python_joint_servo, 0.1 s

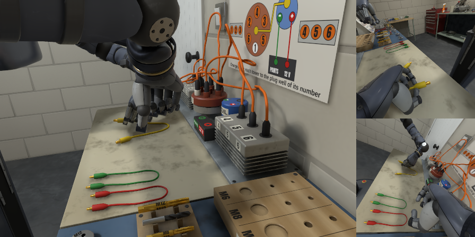R joints 36 80 -47 111 114 -63 -49, 392 -307 145, -17 6 -98, 34 94 0, 12, tips 18 28 107, 17 66 108, 7 43 74, -10 40 66, -22 39 60. L joints 48 32 -76 92 101 -73 -42, 340 48 16, -48 7 -87, 16 99 -1, 2, tips 18 -34 106, 20 -58 108, 6 -45 63, -10 -43 55, -22 -41 51. Torso joints 785. Base. Camera 372 -721 321, 18 91 -37, 98 -21 -6
right.servo_j([0.630, 1.405, -0.826, 1.932, 1.982, -1.108, -0.861])
right.gripper.move(0.012)
right.move_thumb(0.018, 0.028, 0.107)
right.move_index(0.017, 0.066, 0.108)
right.move_middle(0.007, 0.043, 0.074)
right.move_ring(-0.010, 0.040, 0.066)
right.move_little(-0.022, 0.039, 0.060)
left.servo_j([0.834, 0.563, -1.321, 1.606, 1.764, -1.270, -0.737])
left.gripper.move(0.002)
left.move_thumb(0.018, -0.034, 0.106)
left.move_index(0.020, -0.058, 0.108)
left.move_middle(0.006, -0.045, 0.063)
left.move_ring(-0.010, -0.043, 0.055)
left.move_little(-0.022, -0.041, 0.051)
torso.move(0.785)
base.move(0.000, 0.000, 0.000)

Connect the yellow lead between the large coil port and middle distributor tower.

right.servo_j([0.630, 1.405, -0.826, 1.933, 1.982, -1.107, -0.860])
right.move_ring(-0.010, 0.041, 0.066)
right.move_little(-0.021, 0.039, 0.060)
left.servo_j([0.835, 0.561, -1.323, 1.606, 1.764, -1.271, -0.736])
left.gripper.move(0.000)
left.move_thumb(0.019, -0.045, 0.101)
left.move_index(0.021, -0.047, 0.102)
left.move_middle(0.006, -0.044, 0.063)
left.move_ring(-0.010, -0.044, 0.055)
left.move_little(-0.021, -0.041, 0.051)
